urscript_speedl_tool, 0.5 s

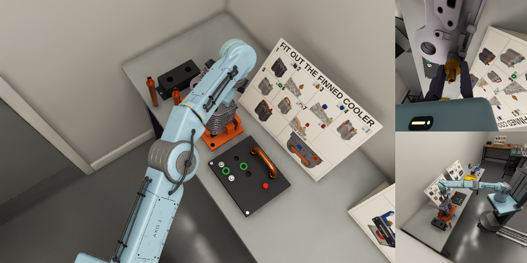R 110 871 530, 1 100 1, 47 -1 88, 28. Base. Camera 1081, 0 91 42, 100 0 0

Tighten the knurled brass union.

speedl(in_tool([-0.020, -0.007, 0.001, 0.03, -0.01, 1.55]), a=5)
rq_move(255)
set_base([0.000, 0.000, 0.000])
